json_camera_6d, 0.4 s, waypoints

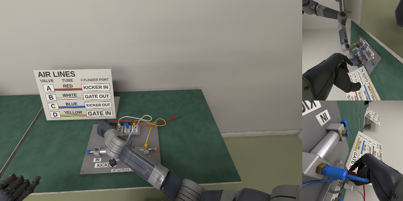R -211 139 726, 14 -16 98, -98 -14 12, 1, tips 14 35 125, 19 58 127, 6 44 70, -10 40 63, -21 39 56. L -391 247 413, -8 -16 98, -100 7 -7, 41, tips 16 -8 124, 15 -85 125, 6 -44 74, -10 -40 66, -21 -39 60. Base. Camera 696, 0 -68 -74
{"right": {"position": [-0.211, 0.139, 0.726], "rotation": [-0.119, 0.978, 0.173, -0.983, -0.140, 0.116], "gripper": 0.001, "thumb": [0.014, 0.035, 0.125], "index": [0.019, 0.058, 0.127], "middle": [0.006, 0.044, 0.070], "ring": [-0.010, 0.040, 0.063], "little": [-0.021, 0.039, 0.056]}, "left": {"position": [-0.391, 0.247, 0.413], "rotation": [0.054, 0.985, 0.162, -0.995, 0.066, -0.070], "gripper": 0.041, "thumb": [0.016, -0.008, 0.124], "index": [0.015, -0.085, 0.125], "middle": [0.006, -0.044, 0.074], "ring": [-0.010, -0.040, 0.066], "little": [-0.021, -0.039, 0.060]}, "base": [0.000, 0.000, 0.000]}

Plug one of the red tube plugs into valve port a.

{"right": {"position": [-0.210, 0.138, 0.724], "rotation": [-0.117, 0.979, 0.169, -0.983, -0.138, 0.119], "gripper": 0.000, "thumb": [0.017, 0.053, 0.119], "index": [0.019, 0.037, 0.120], "middle": [0.006, 0.044, 0.065], "ring": [-0.010, 0.040, 0.058], "little": [-0.021, 0.041, 0.053]}, "left": {"position": [-0.391, 0.247, 0.413], "rotation": [0.053, 0.985, 0.163, -0.995, 0.066, -0.070], "gripper": 0.041, "thumb": [0.015, -0.008, 0.124], "index": [0.015, -0.085, 0.125], "middle": [0.006, -0.044, 0.074], "ring": [-0.010, -0.040, 0.065], "little": [-0.021, -0.039, 0.060]}, "base": [0.000, 0.000, 0.000]}
